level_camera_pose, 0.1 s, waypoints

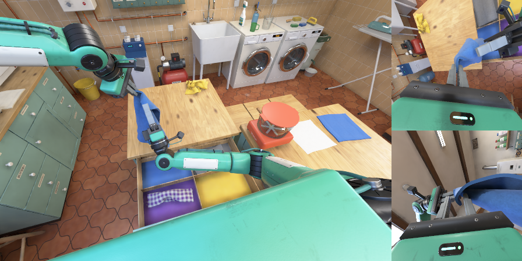R -182 379 405, -32 -70 64, -31 71 63, 32. L -219 330 438, 10 88 46, -18 47 -87, 5. Base. Camera 1604, 0 78 62, 100 0 0
R455595351468430564469571563032 L445582360510588546482547413005 B500500500

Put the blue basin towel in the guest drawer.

L445582360510588546482547414000 B499500500
